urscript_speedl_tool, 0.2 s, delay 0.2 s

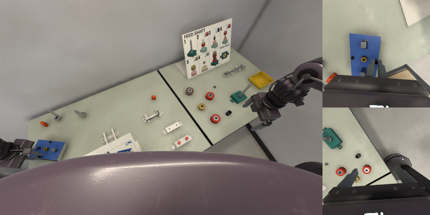R 418 533 246, 0 100 0, 1 0 -100, 110. L -611 655 86, 0 100 0, -8 0 -100, 9. Base. Camera 727, 0 88 48, 100 0 0

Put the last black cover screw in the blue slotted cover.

speedl(in_tool([0.000, 0.000, 0.000, 0.00, 0.00, 0.00]), a=5) # right
rq_move(0) # right
speedl(in_tool([-0.003, -0.002, 0.016, 0.00, 0.00, 0.00]), a=5) # left
rq_move(255) # left
set_base([0.000, 0.000, 0.00])
